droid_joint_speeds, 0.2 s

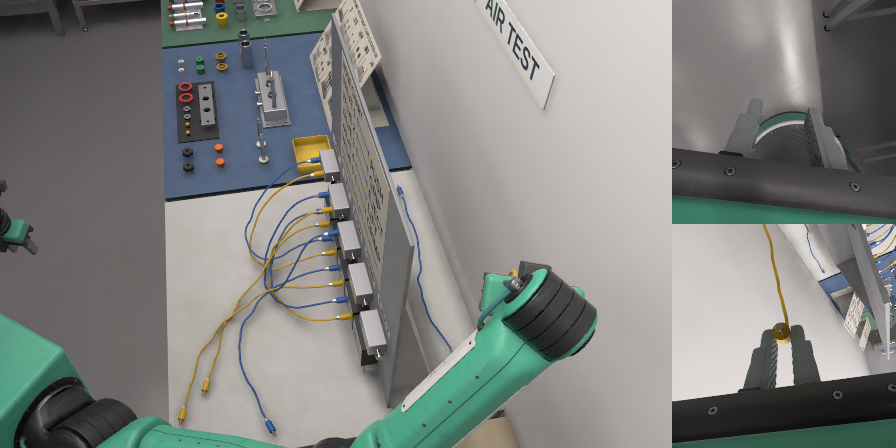R joints 147 71 -88 49 -87 111 -32, 457 -741 647, 64 20 -74, -29 96 0, 14. L joints 97 82 -103 143 70 -83 83, 394 346 163, 25 9 -96, 34 -94 0, 40. Torso joints 671. Base. Camera -95 -759 1355, 58 31 -76, 47 -88 0

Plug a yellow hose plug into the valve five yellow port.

[0.00, 0.00, 0.00, 0.00, 0.00, 0.00, 0.00, 1.00, 0.00, 0.00, 0.00, 0.00, 0.00, 0.00, 0.00, 0.64, 0.000, 0.000, 0.000, 0.00]
